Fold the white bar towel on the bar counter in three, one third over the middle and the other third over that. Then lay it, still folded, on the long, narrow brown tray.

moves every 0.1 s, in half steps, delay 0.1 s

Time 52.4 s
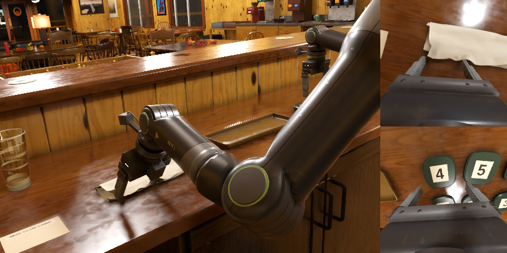C518 R614591591500600500581500559110e651545528 L460599440465586536572500569105e518564358

L528460551485510487500
L531470569485508487500
L533480579485506487500
L536490582487506488500
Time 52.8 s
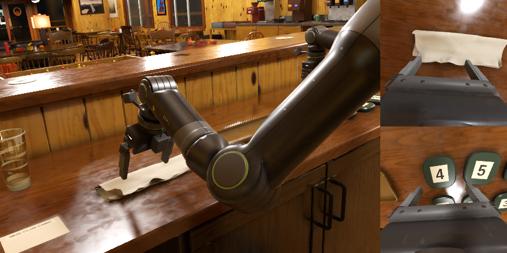C518 R614591592500600500581500559110e651545528 L466592454476593528576500564110e515566379

L540498579487506488500
L542504579486506491500
L541508577488506490500
L534508562490504492500
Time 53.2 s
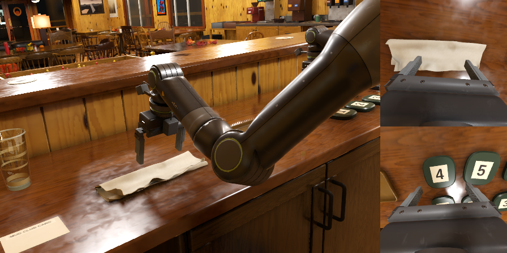C518 R614591592500600500581500559110e651546528 L475593472485597519580500561110e520568403

L525504542493502495500
L514500519498502498500
hold
hold
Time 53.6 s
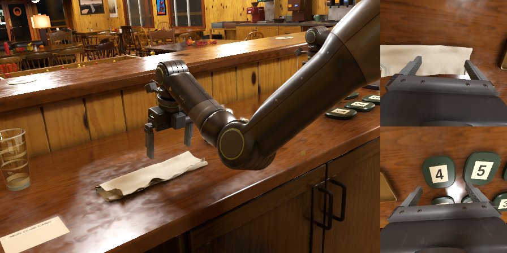C518 R614591592500600500581500559110e651546528 L478594478488598516581500559110e522567411

hold
hold
hold
L500500498
